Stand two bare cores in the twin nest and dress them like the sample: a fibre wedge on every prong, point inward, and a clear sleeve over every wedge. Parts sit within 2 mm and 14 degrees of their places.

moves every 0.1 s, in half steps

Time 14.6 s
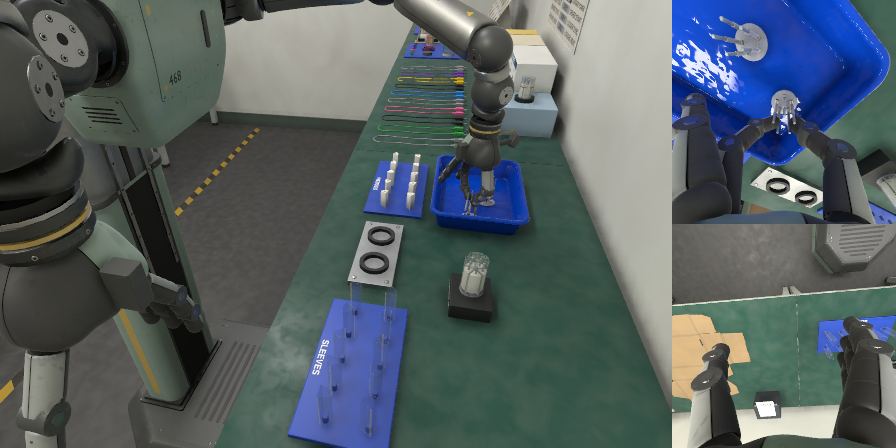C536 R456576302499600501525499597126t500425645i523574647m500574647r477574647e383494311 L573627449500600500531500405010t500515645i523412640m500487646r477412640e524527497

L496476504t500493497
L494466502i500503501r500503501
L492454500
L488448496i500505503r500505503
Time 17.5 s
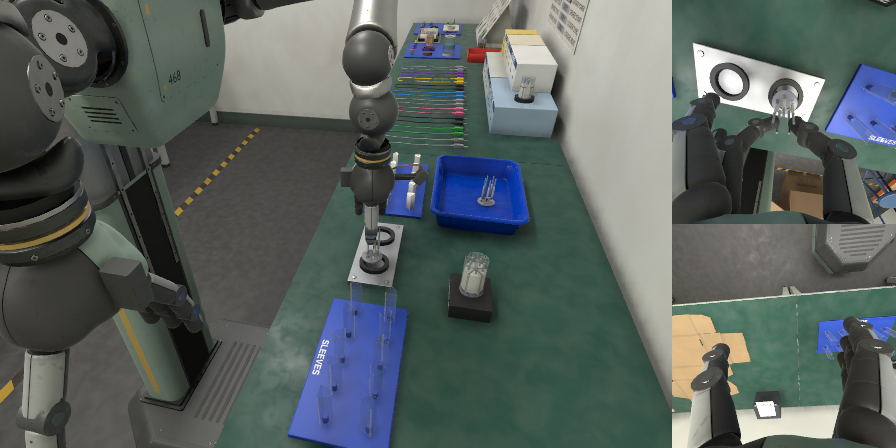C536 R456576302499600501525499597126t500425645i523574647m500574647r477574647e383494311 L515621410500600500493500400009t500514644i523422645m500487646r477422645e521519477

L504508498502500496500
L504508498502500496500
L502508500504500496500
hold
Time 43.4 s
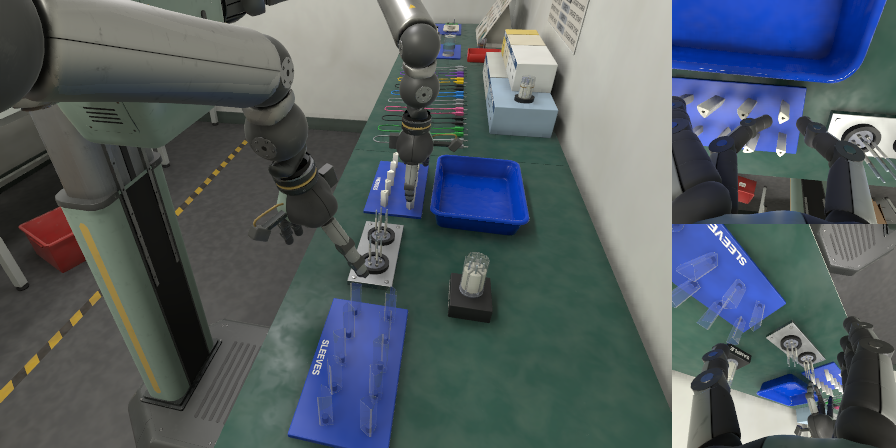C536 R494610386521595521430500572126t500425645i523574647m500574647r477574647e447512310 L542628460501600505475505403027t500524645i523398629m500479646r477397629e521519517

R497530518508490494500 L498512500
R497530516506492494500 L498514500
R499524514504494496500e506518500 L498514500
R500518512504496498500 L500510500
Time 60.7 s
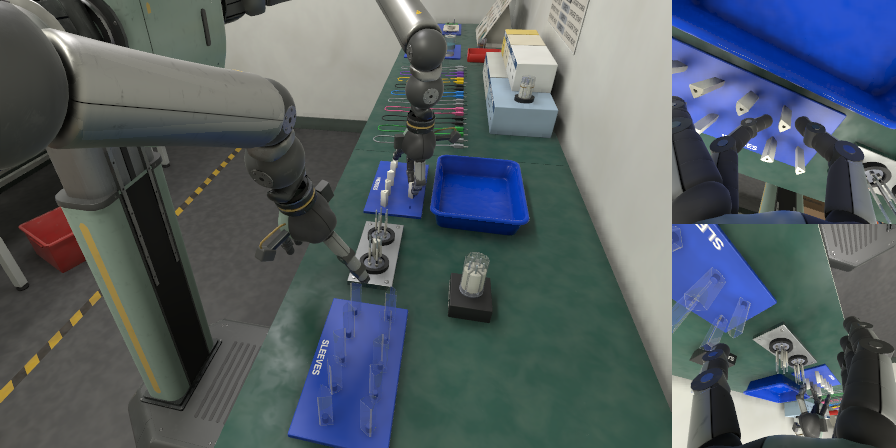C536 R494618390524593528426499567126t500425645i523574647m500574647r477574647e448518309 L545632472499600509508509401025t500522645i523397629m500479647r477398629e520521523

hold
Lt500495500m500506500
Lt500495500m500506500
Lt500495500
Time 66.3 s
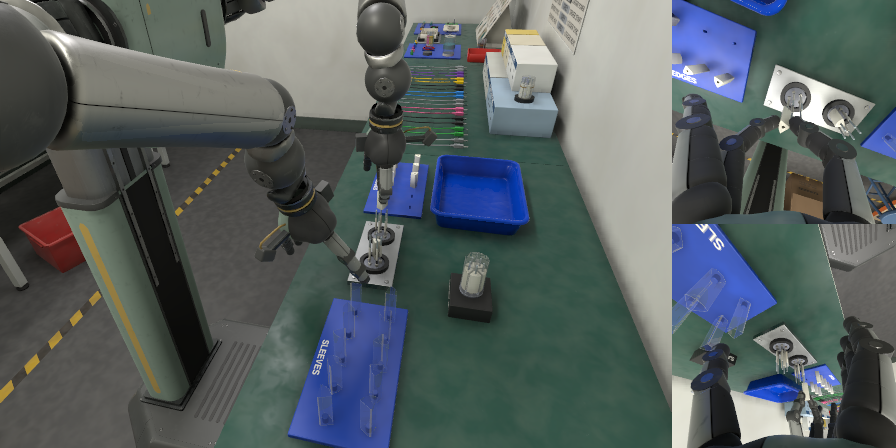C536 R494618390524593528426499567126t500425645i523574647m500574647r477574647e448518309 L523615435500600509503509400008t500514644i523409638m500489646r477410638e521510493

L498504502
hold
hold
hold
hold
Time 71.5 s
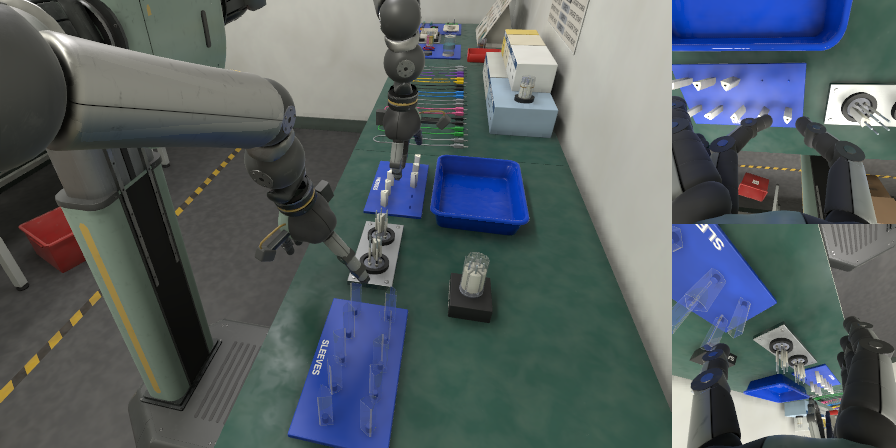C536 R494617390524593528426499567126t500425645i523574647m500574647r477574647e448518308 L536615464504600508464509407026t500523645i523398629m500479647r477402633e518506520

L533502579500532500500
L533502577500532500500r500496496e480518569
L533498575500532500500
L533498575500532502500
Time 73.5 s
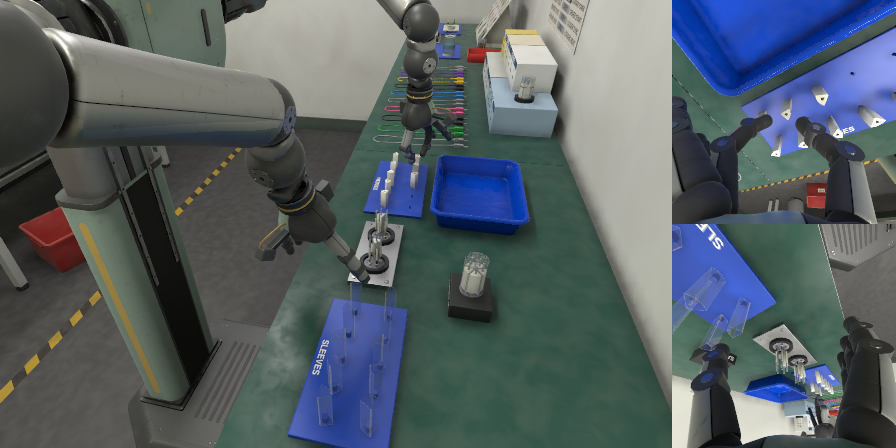C536 R494617390524593528426499567126t500425645i523574647m500574647r477574647e448518309 L551625496506600506427508432026t500523645i523398629m500479647r477403634e510516545

hold
Lr500496496
hold
Lr500496497
L498508500
L498520502498502500500
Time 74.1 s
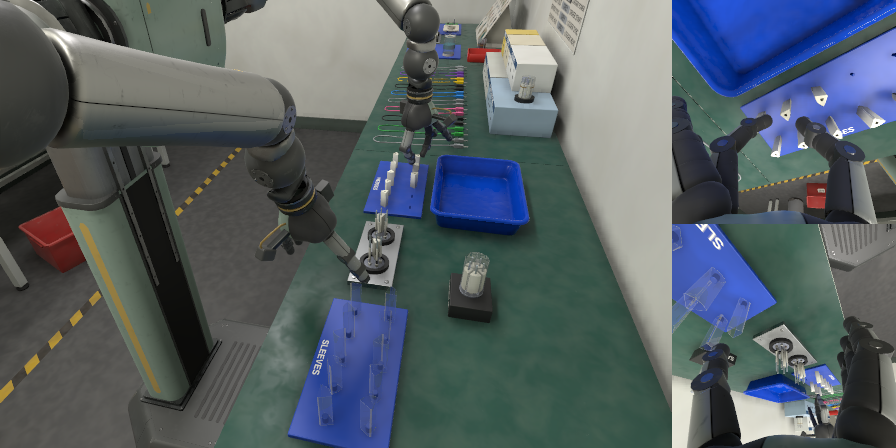C536 R494617390524593528426499567126t500425645i523574647m500574647r477574647e448518309 L551626496506600506427508432026t500523645i523398629m500479647r477399630e510517544

L500522502r500499499
L500518500e504522500
L498514500
L496512502e502522502
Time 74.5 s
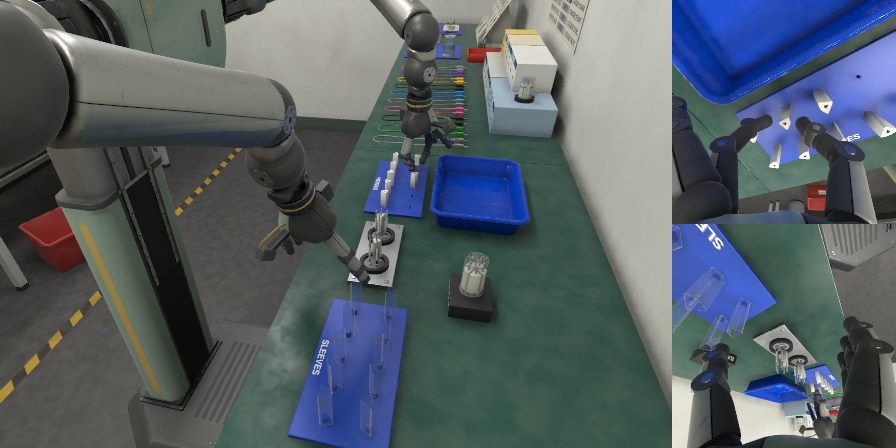C536 R494618390524593528426499567126t500425645i523574647m500574647r477574647e448518309 L551630496506600505427508432026t500523645i523398629m500479647r477397629e510520545

L498506502
hold
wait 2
Lt500497500m500504500
Lt500494500m500505500
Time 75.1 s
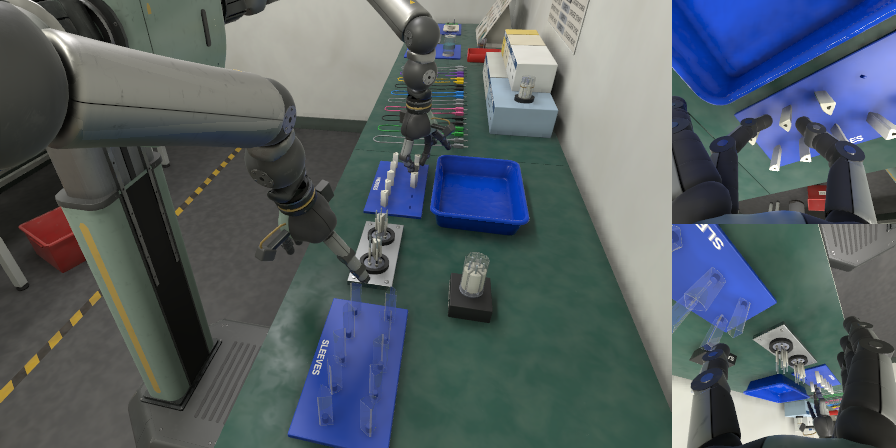C536 R494618390524593528426499567126t500425645i523574647m500574647r477574647e448518309 L551631496506600505427508432025t500523645i523398629m500479647r477398629e510522545

Lt500490500m500505500
Lt500496500m500506500
Lt500495500m500506500
Lt500499500m500504499
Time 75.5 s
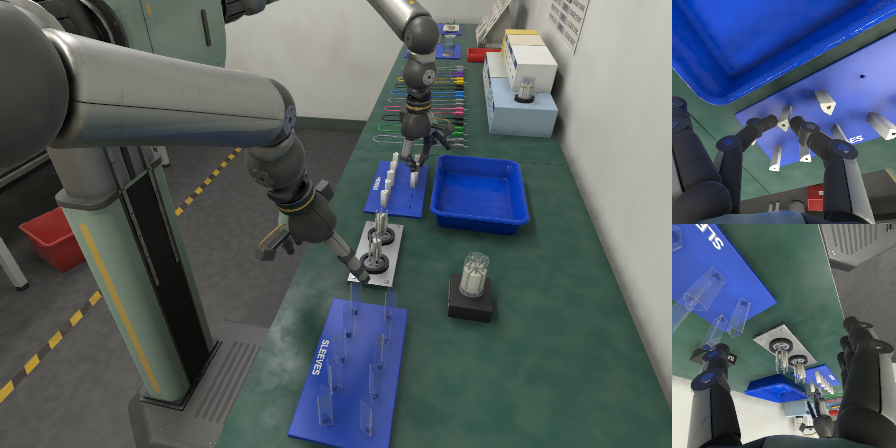C536 R494618390524593528426499567126t500425645i523574647m500574647r477574647e448518309 L551631496506600505427508432013t500516645i523398629m500486647r477398629e510522545

Lt500495498i500503503m500508497r500504503
Lt500493498i500506505m500509496r500506505
Lr500506505
Lt500493498i500506505m500508497r500506505
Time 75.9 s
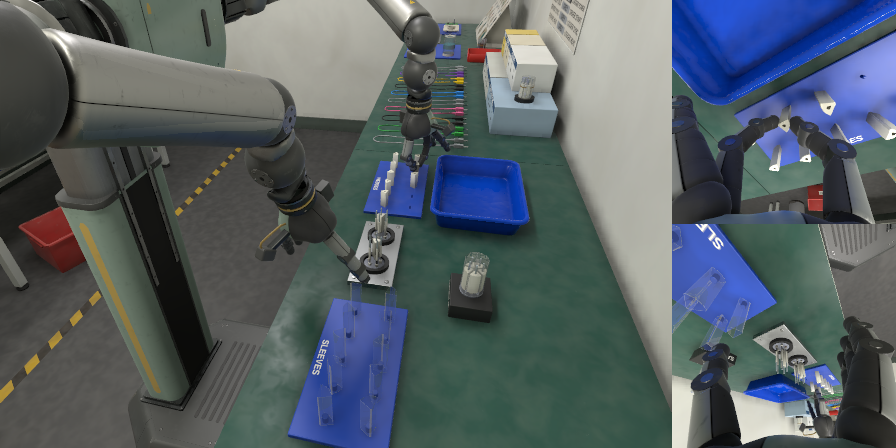C536 R494618390524593528426499567126t500425645i523574647m500574647r477574647e448518309 L551631496506600505427508432009t500514645i523403633m500488646r477402633e510522545

Li500506505r500506505
Li500507505m500509497r500507505
Lr500507504
hold
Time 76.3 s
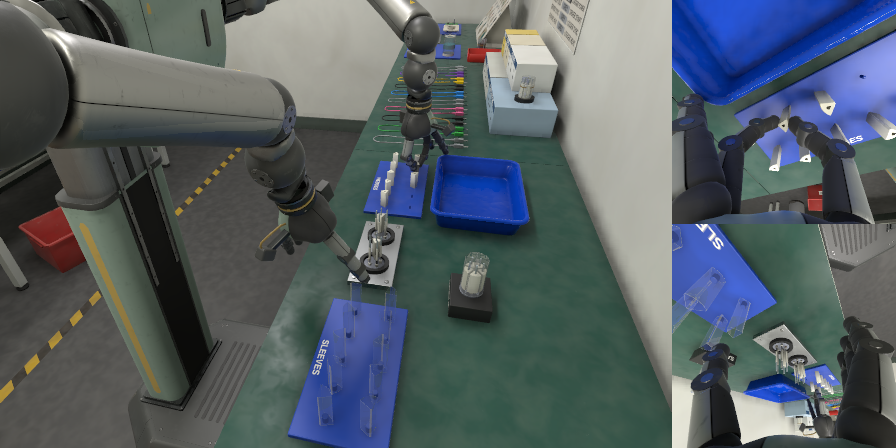C536 R494618390524593528426499567126t500425645i523574647m500574647r477574647e448518309 L551631496506600505427508432007t500513644i523409639m500488646r477412640e510522545

Li500505503m500508497r500506504
L498496500i500506504r500507504
L498490500
L498484500i500505503r500503501
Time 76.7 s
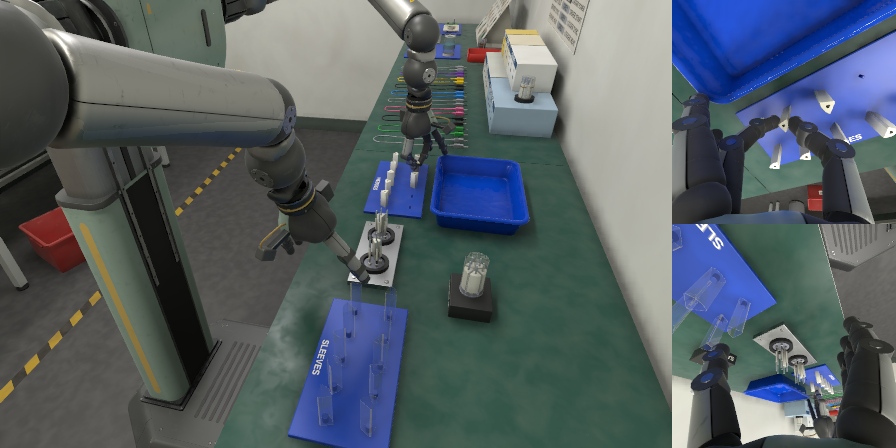C536 R494618390524593528426499567126t500425645i523574647m500574647r477574647e448518309 L551630496506600505427508432007t500513644i523414642m500488646r477418644e510522546

L498478500i500502501r500503501
L498472502
L496462504i500501501r500504501
L492454494
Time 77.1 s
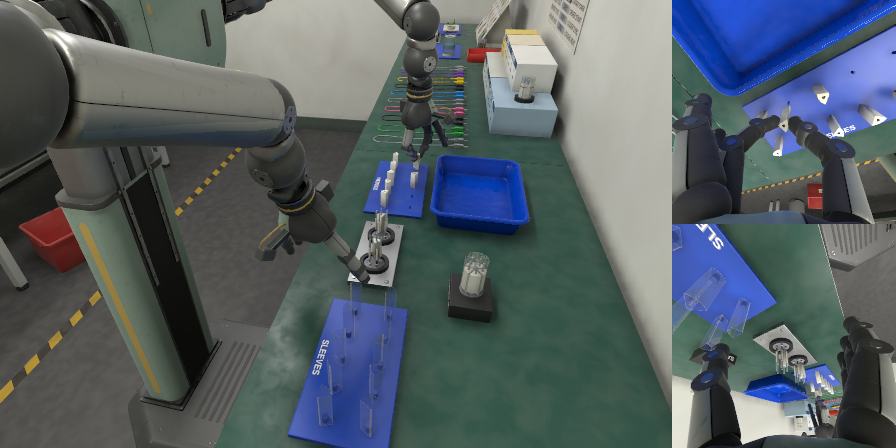C536 R494618390524593528426499567126t500425645i523574647m500574647r477574647e448518309 L551624496506600505427508432007t500513644i523415642m500488646r477421644e509519547

L487446480502502500500
L481444461502504500500i500497498
L474446441502504500500
L465462425502504500500
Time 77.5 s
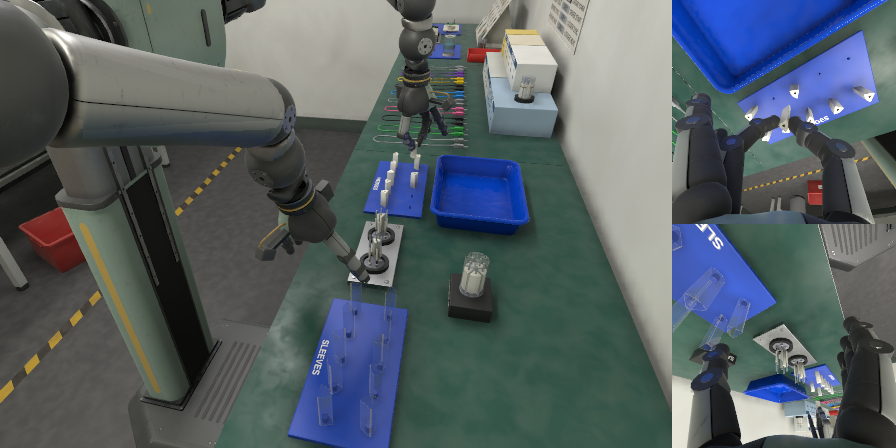C536 R494617390524593528426499567126t500425645i523574647m500574647r477574647e448518309 L547613488506600506425509434007t500513644i523414642m500488646r477423645e510514544

L461482413502506498500i500499499e530482437
L457496405500506500500
L459498403500506500500i500502501e529478413
L463496407500506500500i500503502e523468407
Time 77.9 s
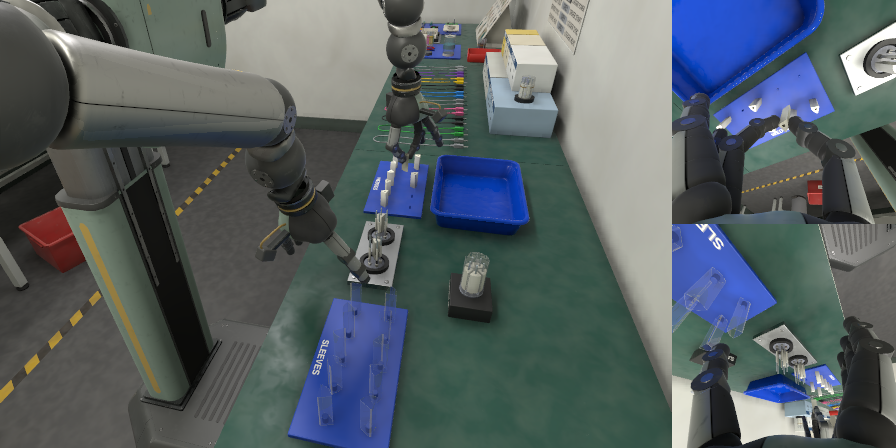C536 R494618390524593528426499567126t500425645i523574647m500574647r477574647e448518309 L538611466508599507422510438007t500513644i523414641m500488646r477423645e516509529

L465494407502506498500
L463494407502506498500
L459498403500506500500
L456500401500506500500i500499499m500507497
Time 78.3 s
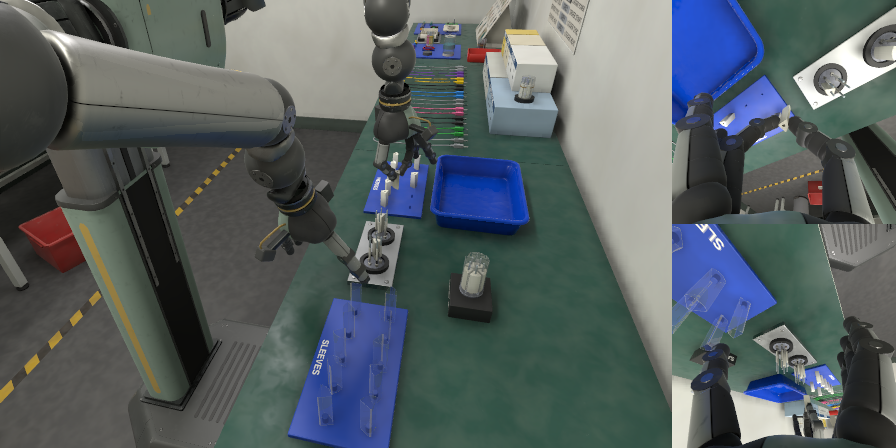C536 R494618390524593528426499567126t500425645i523574647m500574647r477574647e448518309 L530610445509599508420511441007t500513644i523416643m500488646r477423645e520506508

L459498403
L459498403500506500500e492486398
L459498407500506500500i500502501e480474395
L459496411500506498500
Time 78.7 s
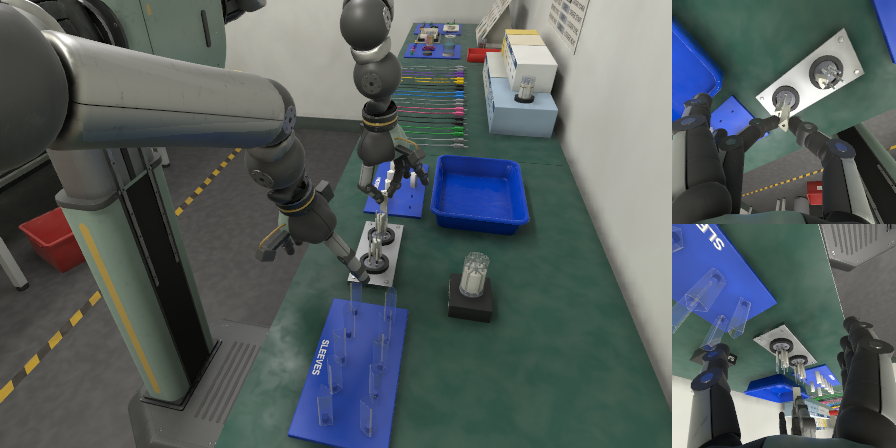C536 R494618390524593528426499567126t500425645i523574647m500574647r477574647e448518309 L521610423509599508418512445007t500513644i523416643m500488646r477423645e518504485

L457494413500506498500
L463498427
L476506449500502498500
L485510469
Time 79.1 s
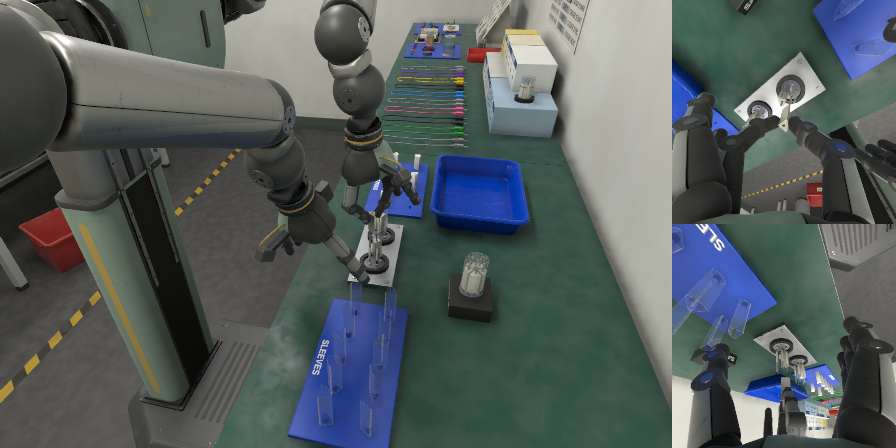C536 R494618390524593528426499567126t500425645i523574647m500574647r477574647e448518309 L515611409511599509416514447007t500513644i523417643m500488646r477423645e514505469

L489508484498502500500
L494504492
hold
L498498502
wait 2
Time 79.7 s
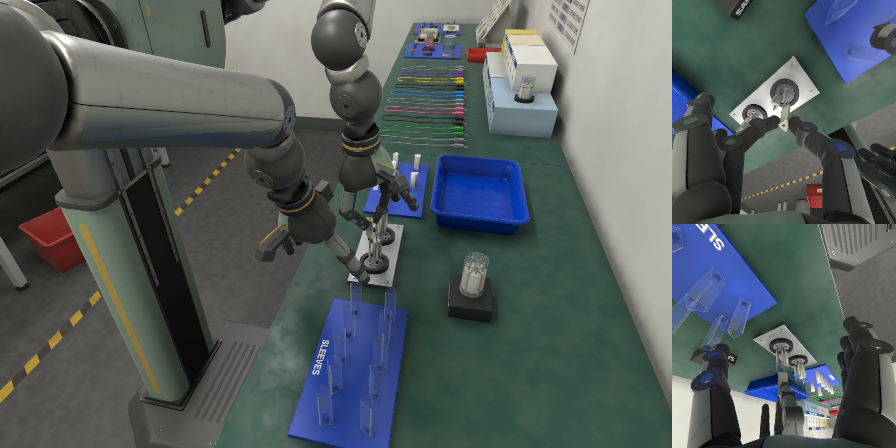C536 R494618390524593528426499567126t500425645i523574647m500574647r477574647e448518309 L514612407510599508416513448007t500513644i523417643m500488646r477423645e514506467

hold
hold
hold
L498500506
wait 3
L500500504
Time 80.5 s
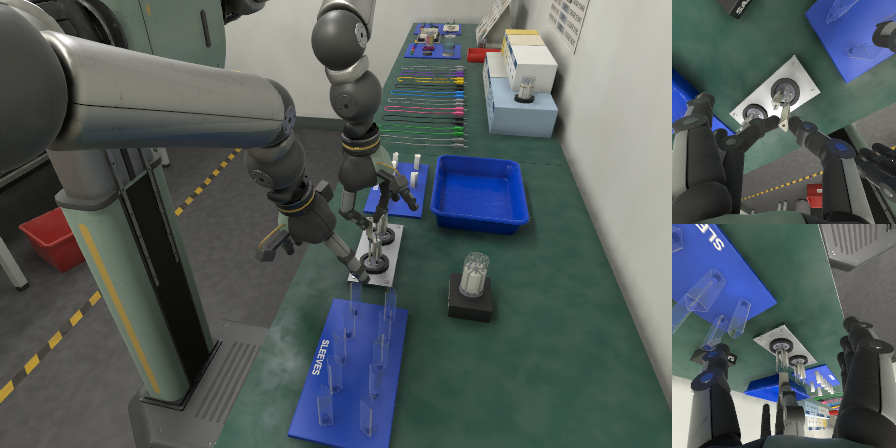C536 R494618390524593528426499567126t500425645i523574647m500574647r477574647e448518309 L514612407510599508416513448007t500513644i523417643m500488646r477423645e514506467

L502502504496498502500
L502506504
L500506502496498502500
L498504500
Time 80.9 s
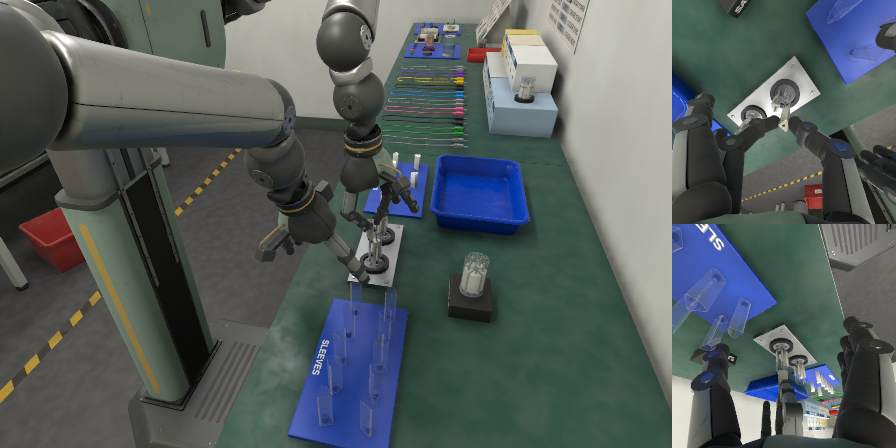C536 R494618390524593528426499567126t500425645i523574647m500574647r477574647e448518309 L515613407509599506416511447007t500513644i523417643m500488646r477423645e515507469

L498504502
L498506502
L498508504
hold
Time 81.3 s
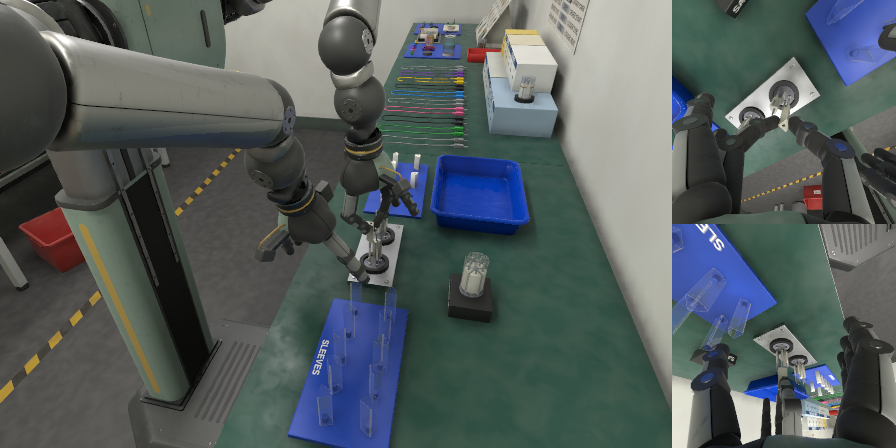C536 R494618390524593528426499567126t500425645i523574647m500574647r477574647e448518309 L515615407509599505416510446007t500513644i523417643m500488646r477423645e515508469

hold
hold
hold
hold
L498504500
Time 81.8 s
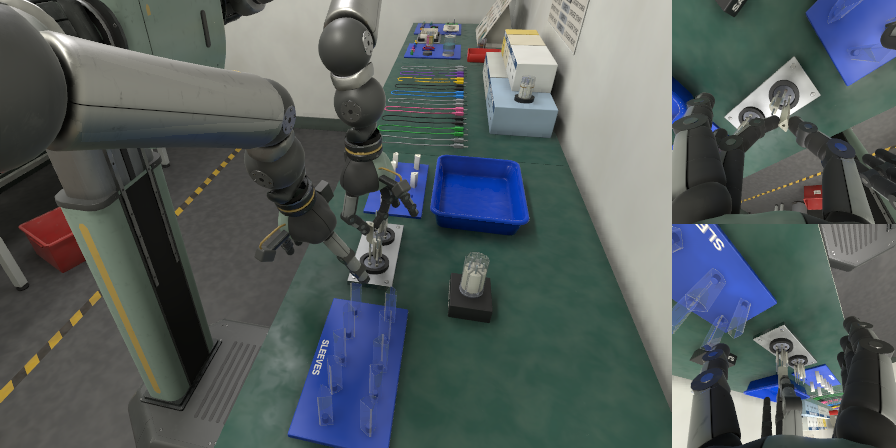C536 R494618390524593528426499567126t500425645i523574647m500574647r477574647e448518309 L515615407509599505416510446007t500513644i523417643m500488646r477423645e515509469

L500508500
L500510502
L500510502
L500508502t500494497i500502501m500506498
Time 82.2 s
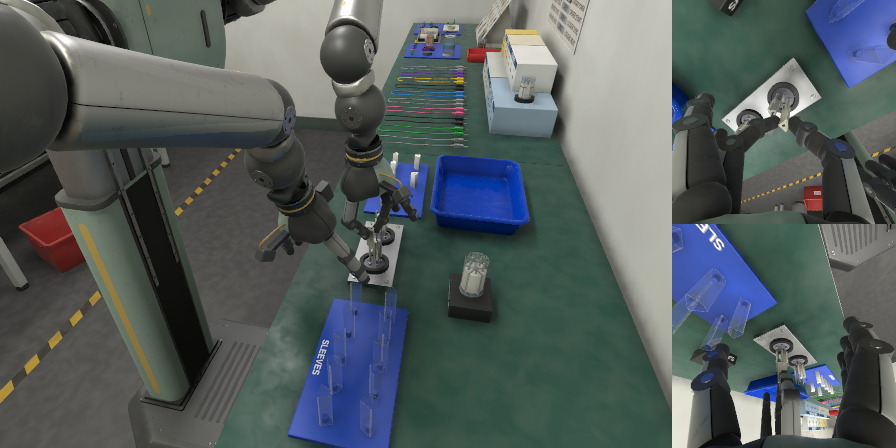C536 R494618390524593528426499567126t500425645i523574647m500574647r477574647e448518309 L515618407509599505416510446007t500513644i523417643m500488646r477423645e516510468

L500506502
L498506502
L498506502
hold
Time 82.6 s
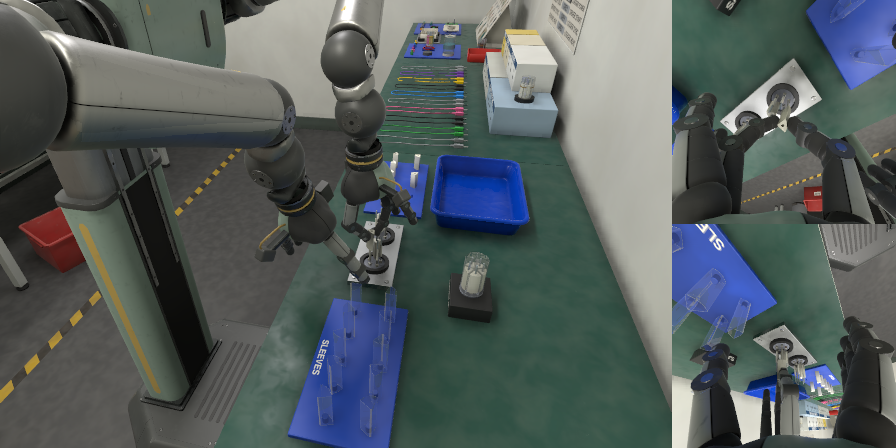C536 R494618390524593528426499567126t500425645i523574647m500574647r477574647e448518309 L515619407509599505416510446007t500512644i523419644m500488646r477423645e516511468

Lt500496499m500506498r500499500
L498500502t500499500i500498499m500504499r500495499
Li500496497m500503499r500492497
Li500494496r500491496
Li500494496r500493496
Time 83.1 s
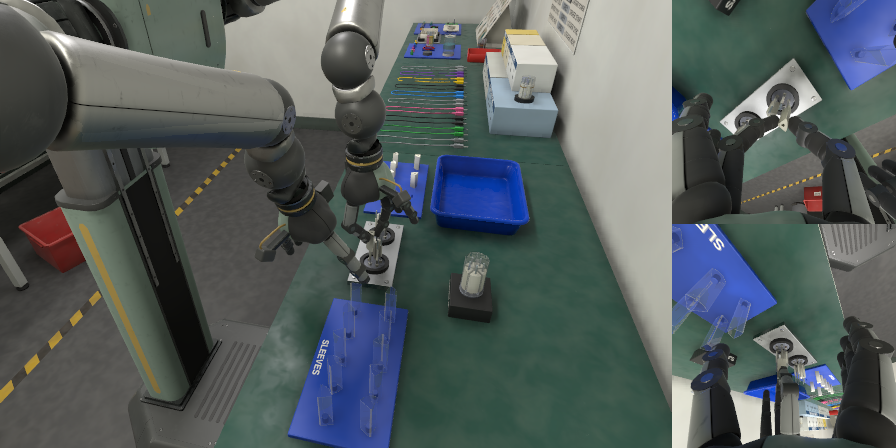C536 R494618390524593528426499567126t500425645i523574647m500574647r477574647e448518309 L515619407509599505416510446008t500513644i523415641m500487647r477414642e516511467

Lt500499499i500498499m500502499r500499499
Lt500499500i500503502m500501500r500505502
Lt500501500m500499500r500505503
hold
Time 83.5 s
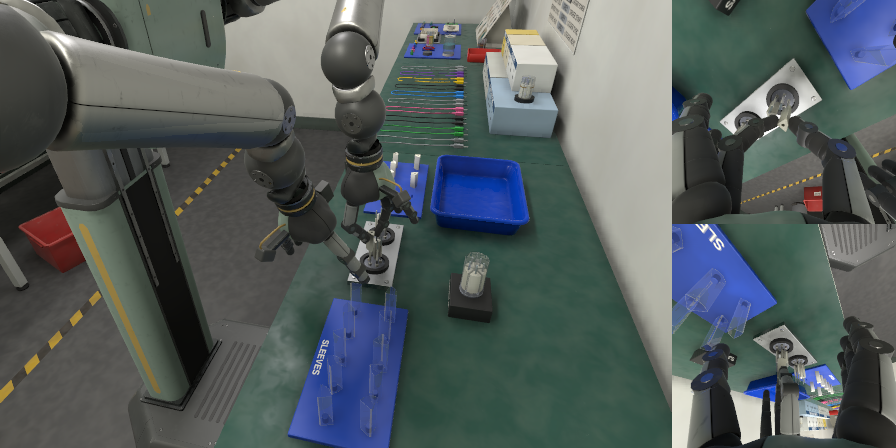C536 R494618390524593528426499567126t500425645i523574647m500574647r477574647e448518309 L515619407509599505416510446010t500514644i523416642m500486647r477417643e516511467

Lt500501500i500502501m500499500
Lt500502500m500498500
Lt500503500m500497500
Lt500503500i500497498r500497498
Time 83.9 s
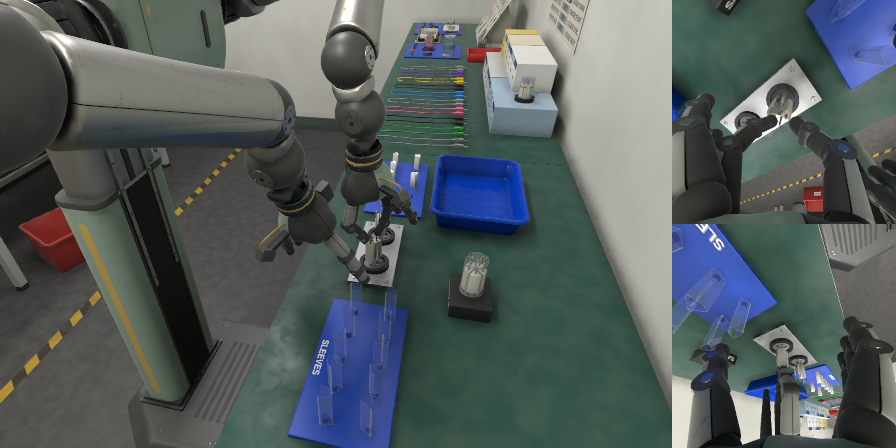C536 R494618390524593528426499567126t500425645i523574647m500574647r477574647e448518309 L515619407509599505416510446014t500516645i523418643m500484647r477418643e516511467

Lt500503500i500489493r500489493
Li500487491r500485490
Li500488492r500487491
Li500491494r500490492
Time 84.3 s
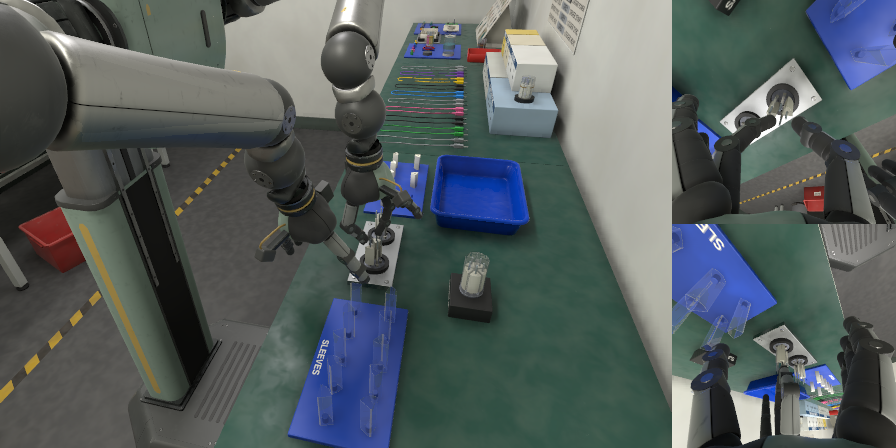C536 R494618390524593528426499567126t500425645i523574647m500574647r477574647e448518309 L515619407509599505416510446017t500518645i523404634m500483647r477404634e516511467

Li500494496r500493495
Li500495496
Lr500497498
L498496502
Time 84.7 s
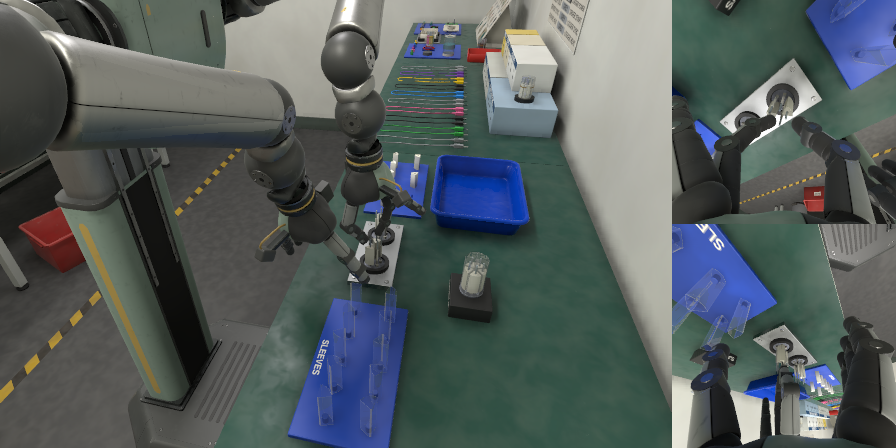C536 R494618390524593528426499567126t500425645i523574647m500574647r477574647e448518309 L515619407509599505416510446017t500518645i523399630m500483647r477398630e516511467

L498490502
L498482502
L496478504
L496480504
